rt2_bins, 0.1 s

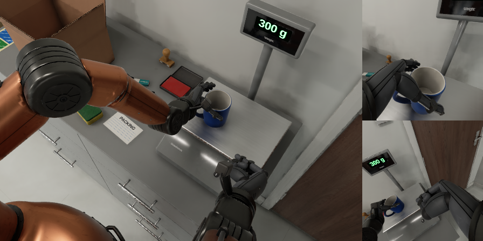R 451 -213 1177, 54 70 -46, 69 -68 -23, 0, tips 19 39 68, 15 41 105, 5 36 64, -8 33 58. L 648 -52 1035, 58 -58 -57, -71 -71 0, 81, tips 13 20 98, 18 -99 98, 4 -100 99, -10 -100 96. Camera 174 -274 1705, 44 33 -83, 61 -79 1

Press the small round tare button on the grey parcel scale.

0 134 127 125 123 125 131 255 128 128 128 128 128 128 128 128 128 128 128 128 126 131 135 128 128 128 0 128 128 128 128 128 128 128 128 128 128 128 128
